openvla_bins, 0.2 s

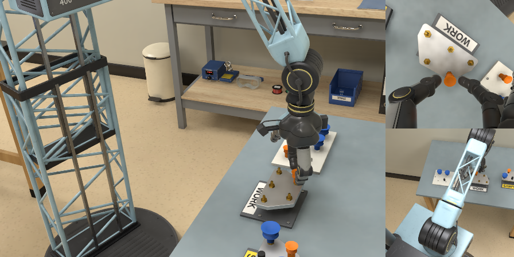R 260 102 1246, 7 82 57, -8 -56 82, 35, tips 0 -30 175, 30 124 157, 0 29 178, -30 124 157. Camera 1709, -8 -85 -52

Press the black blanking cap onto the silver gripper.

127 119 122 128 128 128 59 128 128 128 128 128 128 128 128 128 128 128 128
